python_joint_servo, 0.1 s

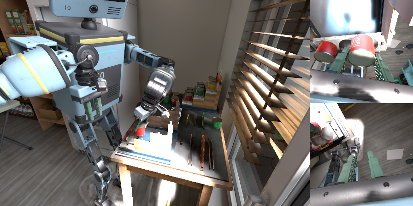R joints 94 61 -68 138 99 -103 76, 298 -247 257, 0 0 -100, 1 -100 0, 28. L joints 89 0 -88 75 99 -92 71, 372 -79 129, -36 -4 -93, -7 -100 7, 52. Torso joints 502. Base. Camera 720 -542 551, -44 77 -46, 86 51 2
right.servo_j([1.638, 1.073, -1.188, 2.409, 1.729, -1.795, 1.328])
right.gripper.move(0.028)
left.servo_j([1.553, -0.008, -1.531, 1.317, 1.722, -1.611, 1.242])
left.gripper.move(0.052)
torso.move(0.502)
base.move(0.000, 0.000, 0.000)

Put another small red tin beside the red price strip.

right.servo_j([1.638, 1.072, -1.188, 2.408, 1.728, -1.796, 1.328])
left.servo_j([1.524, -0.048, -1.530, 1.329, 1.736, -1.589, 1.440])
left.gripper.move(0.043)
